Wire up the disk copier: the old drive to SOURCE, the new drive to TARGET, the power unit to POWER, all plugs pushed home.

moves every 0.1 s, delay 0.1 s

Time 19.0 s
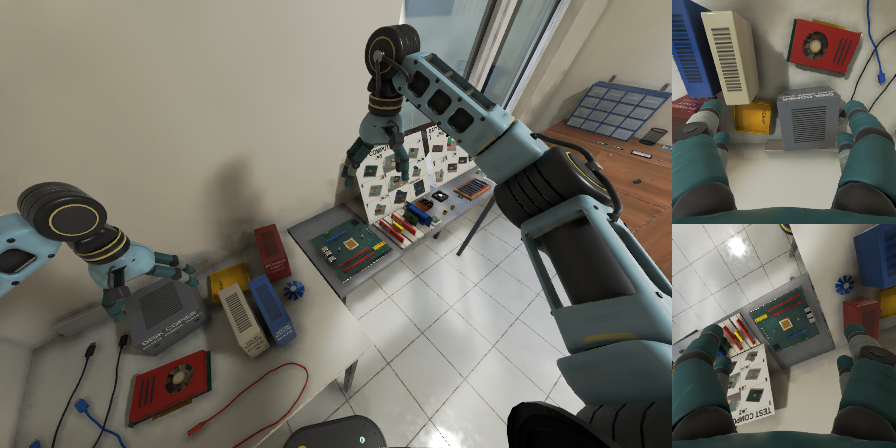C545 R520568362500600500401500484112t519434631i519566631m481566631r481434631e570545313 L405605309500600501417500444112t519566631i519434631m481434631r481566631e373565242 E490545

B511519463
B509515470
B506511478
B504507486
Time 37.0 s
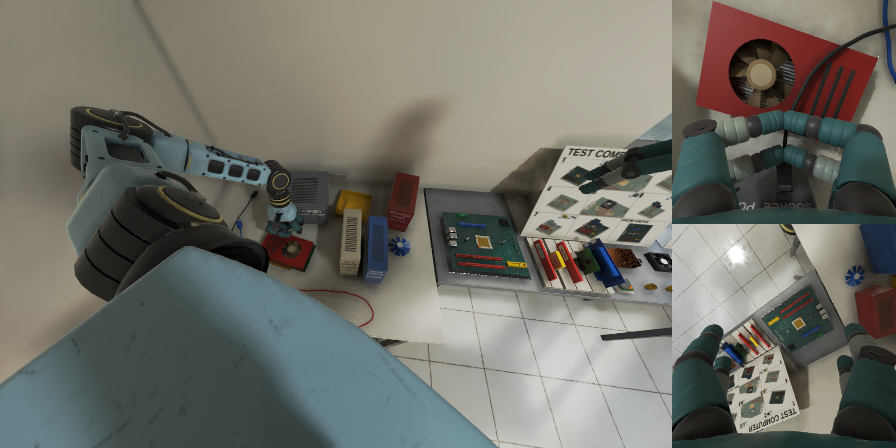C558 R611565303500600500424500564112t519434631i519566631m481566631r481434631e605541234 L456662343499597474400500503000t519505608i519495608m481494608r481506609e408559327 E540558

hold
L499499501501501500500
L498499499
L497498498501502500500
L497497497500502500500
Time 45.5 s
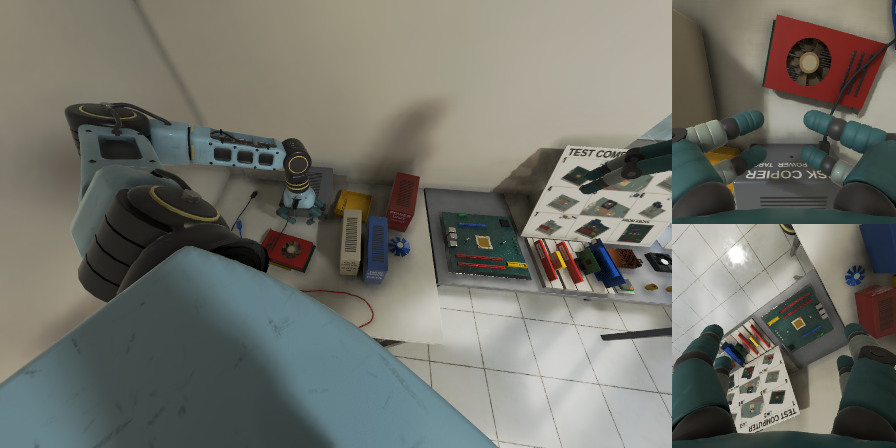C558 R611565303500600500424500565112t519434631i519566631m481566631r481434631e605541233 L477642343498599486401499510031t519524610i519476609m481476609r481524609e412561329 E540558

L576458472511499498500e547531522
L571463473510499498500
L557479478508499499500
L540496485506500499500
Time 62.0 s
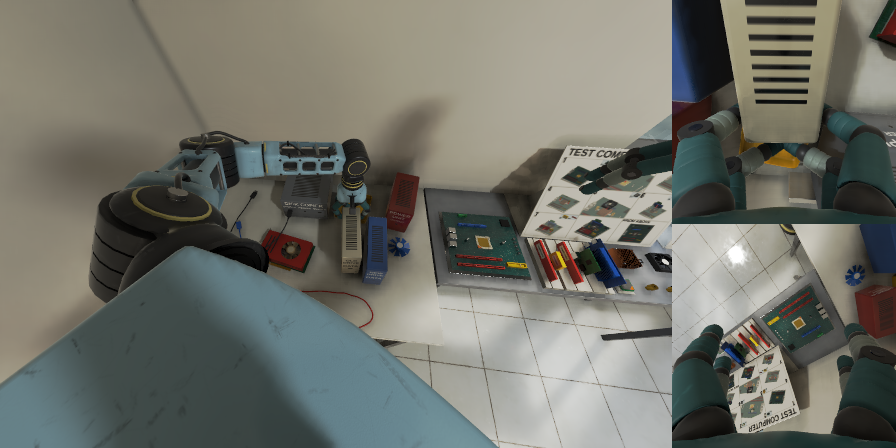C558 R611565303500600500424500565112t519434631i519566631m481566631r481434631e605541233 L506648356501600501400501499049t518531631i519465631m481494625r481505624e434577335 E540558

L479498496500490501500t500474492i500543483m500510494r500490495
L482498497500492501500
L487498497m500510495
L492498497499497500500
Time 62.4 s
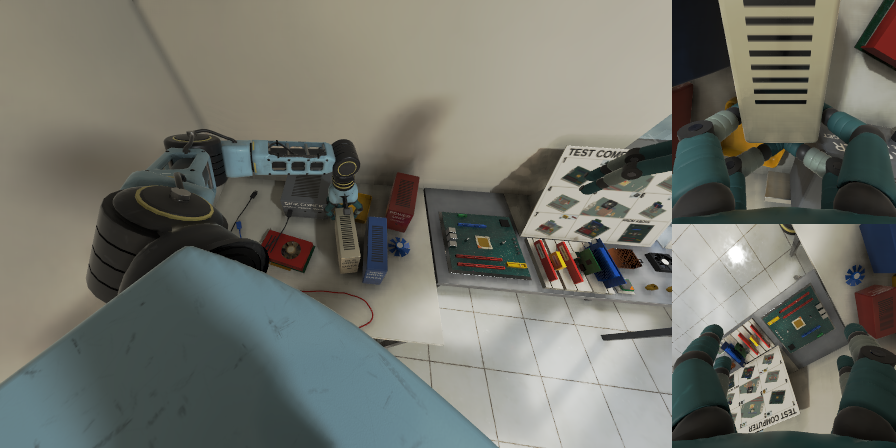C558 R611565303500600500424500565112t519434631i519566631m481566631r481434631e605541233 L501648356500600501401500489049t518531631i519465631m481494625r481506625e429575335 E540558

hold
hold
hold
L499498498500501501500t500480495i500533490m500507496r500493496
Lt500493499i500512499m500502499r500498499
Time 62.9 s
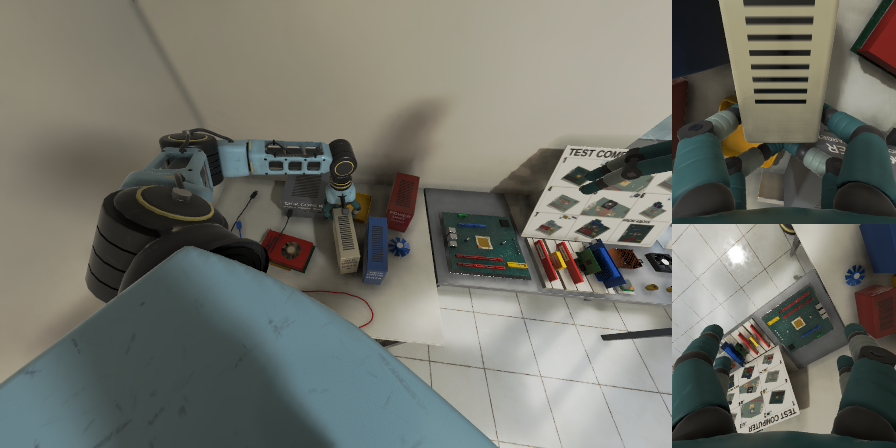C558 R611565303500600500424500565112t519434631i519566631m481566631r481434631e605541233 L500648356500600501401500488049t519531631i519465631m481494625r481506625e429575334 E540558

Lt500501500i500499500m500499500r500501500
Lt500503500i500497500m500497500r500503500
Lt500505500i500496500m500495501r500505501
Lt500517500i500485499m500471505r500529505
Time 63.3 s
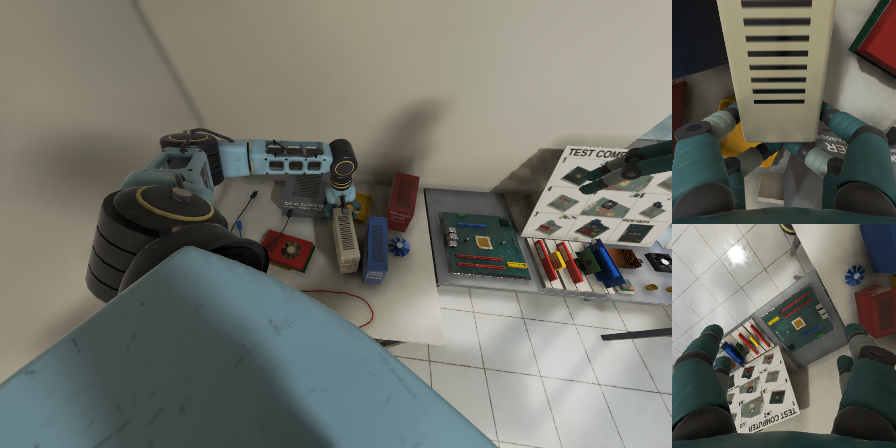C558 R611565303500600500424500565112t519434631i519566631m481566631r481434631e605541233 L500648356500600501401500488056t519534631i519461632m481491625r481509625e429575335 E540558

Lt500513500i500484499m500468506r500532506
Lt500506500i500492499m500473504r500527504
Li500502500m500485501r500516501
Li500507500m500492500
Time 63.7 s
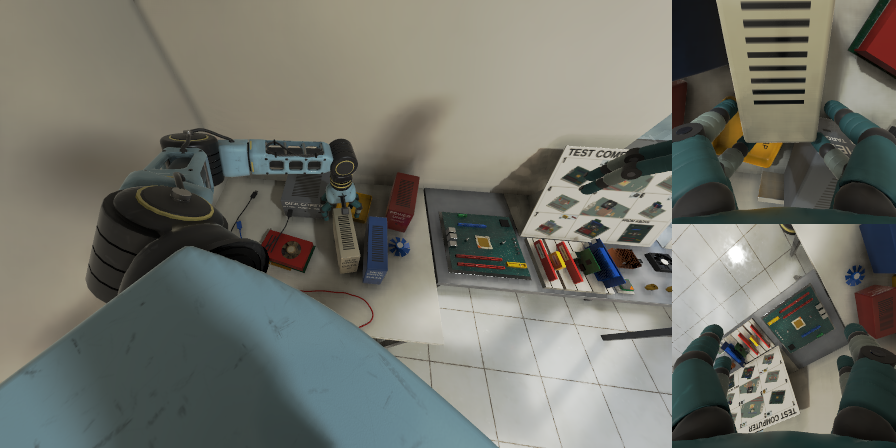C558 R611565303500600500424500565112t519434631i519566631m481566631r481434631e605541233 L500648356500600501401500488080t519546631i519449631m481462631r481538631e429575335 E540558

L500499497
L500499491r500502500
L501500483
L503500473500499500500m500499500r500501500
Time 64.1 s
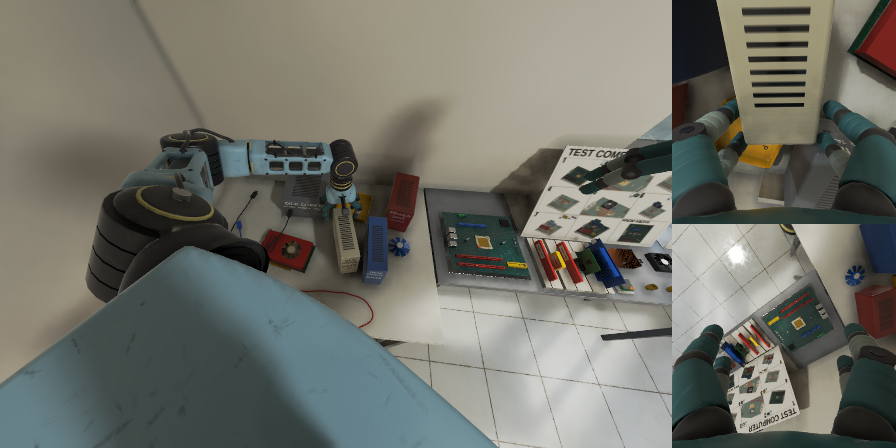C558 R611565303500600500424500565112t519434631i519566631m481566631r481434631e605541233 L500648354500600501401500488074t519545631i519455631m481456631r481543631e429575335 E540558

L505499465r500501500
L506498460500498500500
L505497459
L504498462
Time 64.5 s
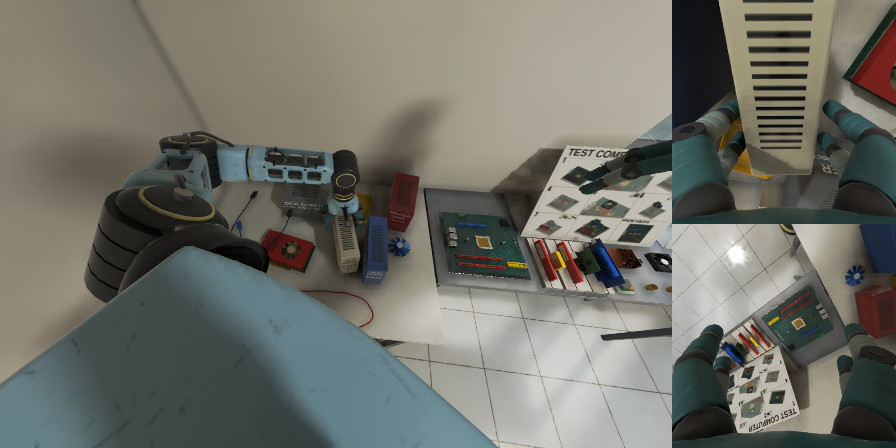C558 R611565303500600500424500565112t519434631i519566631m481566631r481434631e605541233 L502647344500600501401500487073t519545631i519455631m481456631r481544631e428576334 E540558

L503499466
L502500476
hold
L501500494
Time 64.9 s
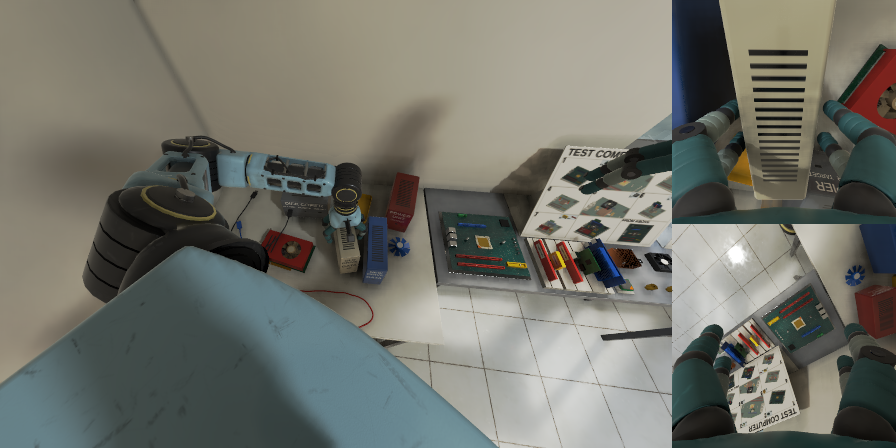C558 R611565303500600500424500565112t519434631i519566631m481566631r481434631e605541233 L503647335500600501401500487073t519545631i519455631m481456631r481544631e428577333 E540558

hold
hold
Lt500495500i500505500m500505500r500495500
hold
Lt500495500i500505500m500505500r500495500
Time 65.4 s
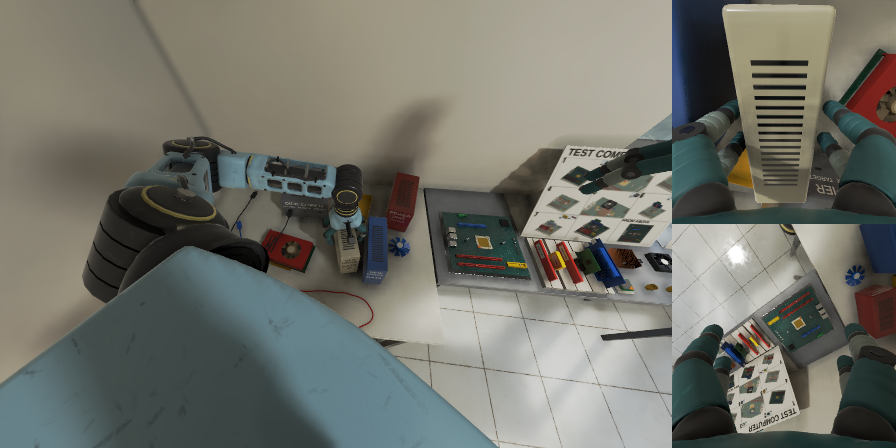C558 R611565303500600500424500565112t519434631i519566631m481566631r481434631e605541233 L503647335500600501401500487069t519542631i519457631m481458631r481542631e428577333 E540558

Lt500495500i500505500m500505500r500495500
Lt500495500i500505500m500505500r500495500
Lt500495500i500505500m500505500r500495500
Lt500495500i500501500m500499500r500495500
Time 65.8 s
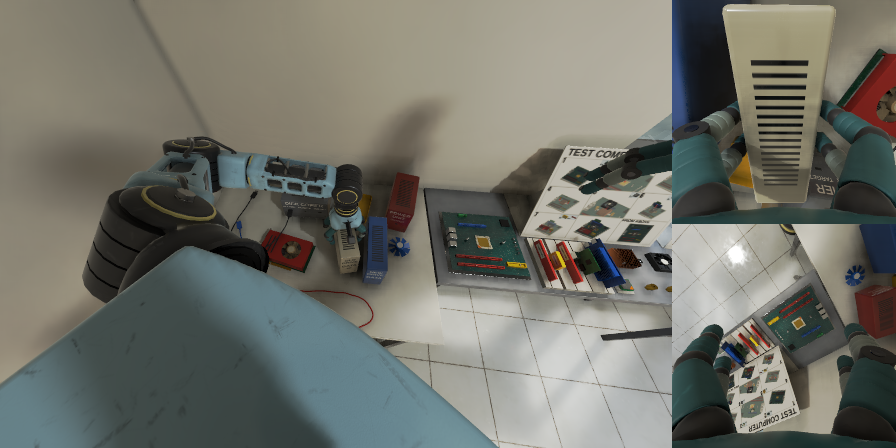C558 R611565303500600500424500565112t519434631i519566631m481566631r481434631e605541233 L503647335500600501401500487058t519536631i519462631m481462631r481536631e428577333 E540558

Lt500495500i500499500m500499500r500495500
Lt500495500i500499500r500495500
Lt500500499r500495500
L500499499t500496499i500507499m500507499r500494499
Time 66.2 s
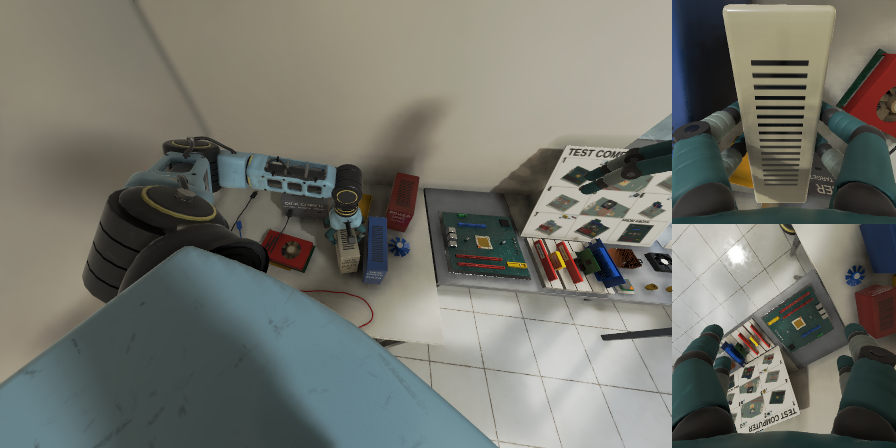C558 R611565303500600500424500565112t519434631i519566631m481566631r481434631e605541233 L503647335500600501401500487054t519532631i519461631m481461631r481532631e428577333 E540558

L500496499t500485496i500525495m500524495r500479494
L501493498t500475493i500538489m500538489r500464487
L501487498t500473491i500542486m500542486r500460483
L501480497
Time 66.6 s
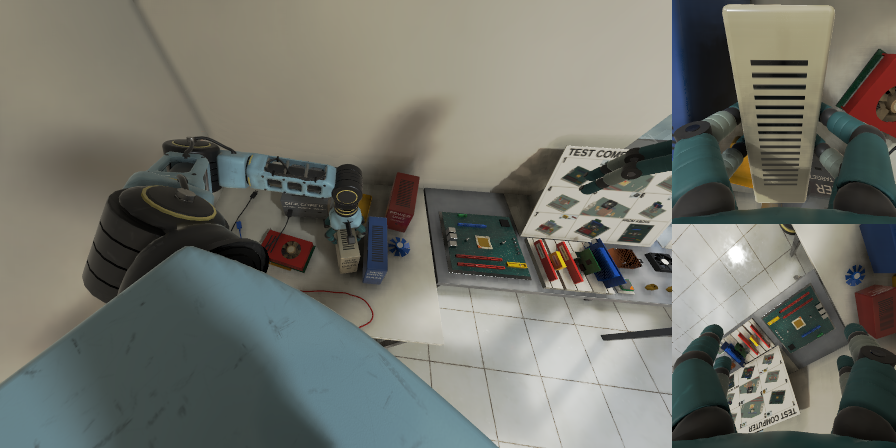C558 R611565303500600500424500565112t519434631i519566631m481566631r481434631e605541233 L503647334499600501401499487049t519529630i519464631m481464631r481530631e428577333 E540558

L500474497
L500472496
L500474497
L500474498
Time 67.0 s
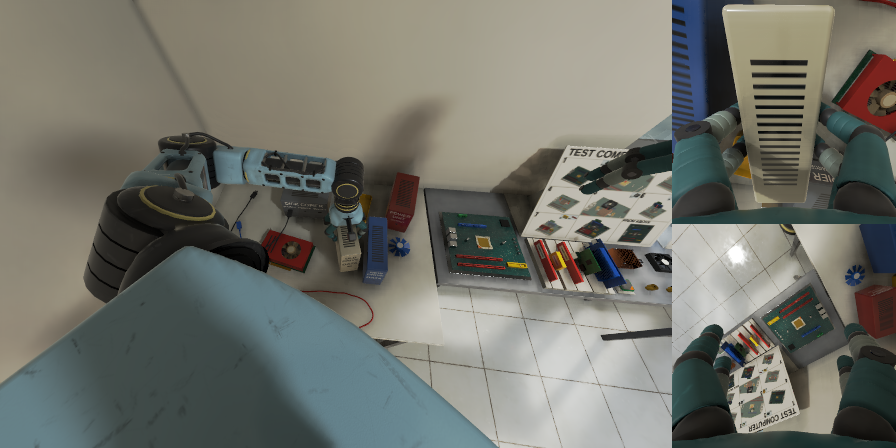C558 R611565303500600500424500565112t519434631i519566631m481566631r481434631e605541233 L503640334500600501401500487049t519529630i519464631m481464631r481530631e428575334 E540558

L500480499
hold
hold
hold
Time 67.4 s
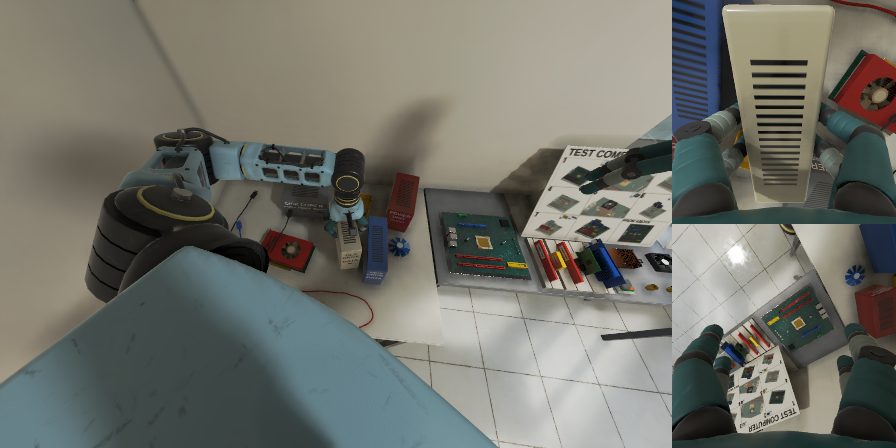C558 R611565303500600500424500565112t519434631i519566631m481566631r481434631e605541233 L503636334500600501401500487049t519529630i519464631m481464631r481530631e427574334 E540558

hold
L494490498
L487485499500501500500
L478480499500502500500
L469478500500503500500
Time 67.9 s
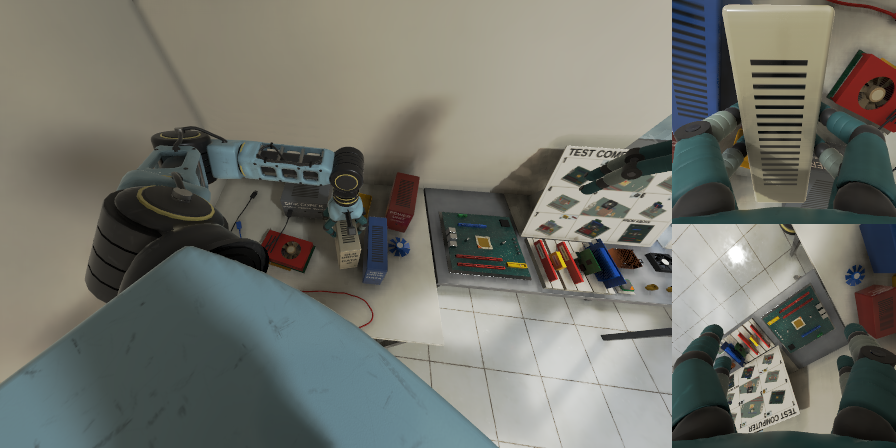C558 R611565303500600500424500565112t519434631i519566631m481566631r481434631e605541233 L501634334500600501401500487049t519529630i519464631m481464631r481530631e424571334 E540558

L458480502500504500500
L448483503500505500500
L439488504500505500500
L434491504500506500500
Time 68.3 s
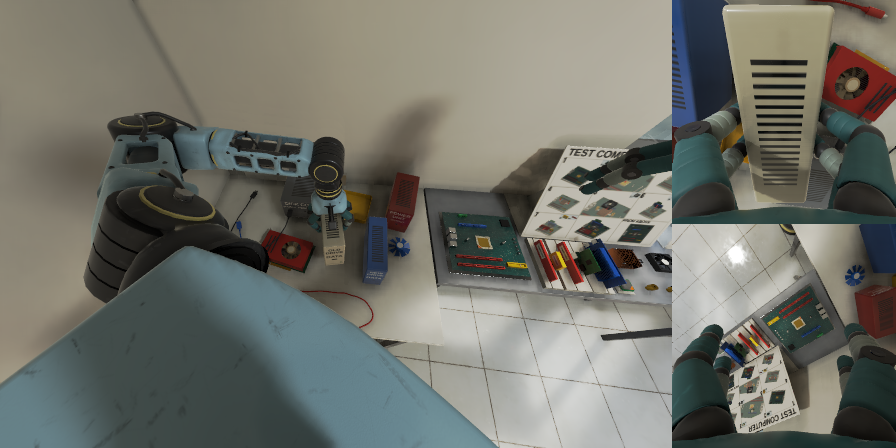C558 R611565303500600500424500565112t519434631i519566631m481566631r481434631e605541233 L488630335500600501400500492049t519529630i519464631m481464631r481530631e411558329 E540558

L432494505500506500500
L432495505500506501500e470439461
L433494505500506501500e475443458
L433493505501506501500e482450457
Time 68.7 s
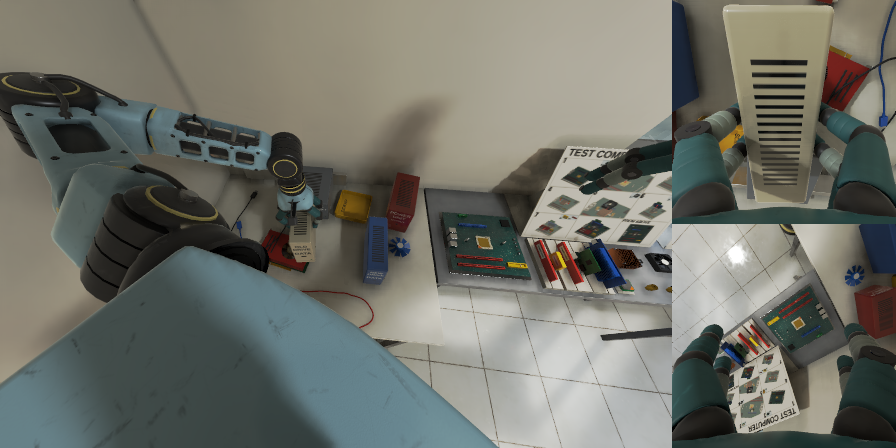C558 R611565303500600500424500565112t519434631i519566631m481566631r481434631e606541233 L470629337501600500400501498049t519529630i519464631m481464631r481530631e403543320 E540558

L432493503500506501500
L431494503500506501500
L436495512500505501500
L445496524501505500500
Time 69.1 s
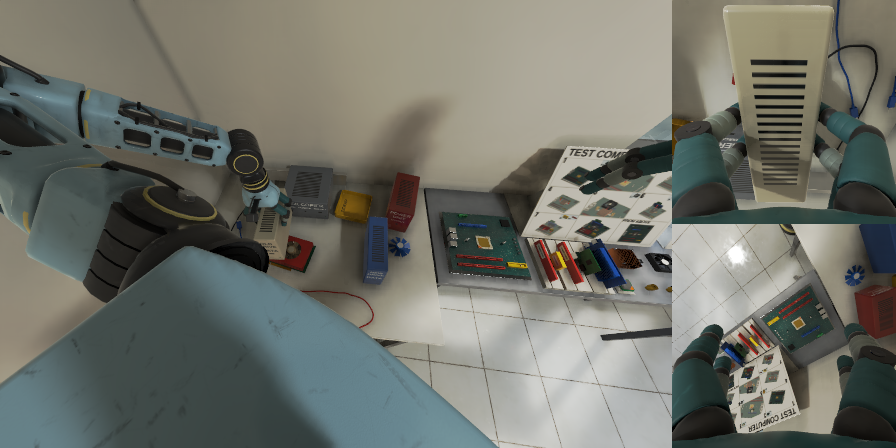C558 R611565303500600500424500565112t519434631i519566631m481566631r481434631e606541233 L447629339501600500400501505049t519529630i519464631m481464631r481530631e397525304 E540558

L464497541
L482498555
L497498564
L505497567500500501500
